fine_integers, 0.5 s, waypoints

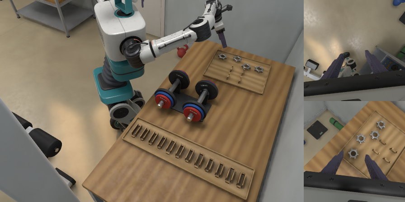R 640 -94 136, 40 -12 -91, -29 -96 0, 75. L 270 480 158, 0 0 -100, 98 -17 0, 75. Base. Camera -165 -1083 988, 21 62 -76, 94 -34 -1
63969,-9379,13562,29739,-4413,6551,7513,26965,48029,15765,24069,20176,-6,7458,0,0,0

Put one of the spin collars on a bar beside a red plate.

64985,-9317,5233,29753,-4395,6572,7513,26969,48029,15764,24069,20179,-5,7458,0,-4,-1
